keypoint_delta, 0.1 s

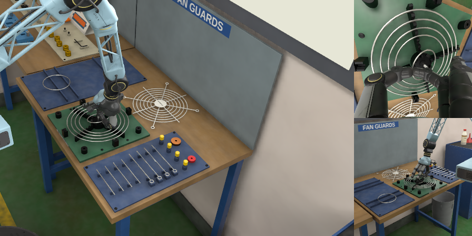R -196 1112 1308, -21 95 23, -62 -31 73, 0, tips 0 -11 157, 30 104 173, 0 6 160, -30 95 176. Camera 1164, 7 63 77, 99 -11 0

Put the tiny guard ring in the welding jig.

R499502499501500500501500500t500511493i500505496m500480486r500500500
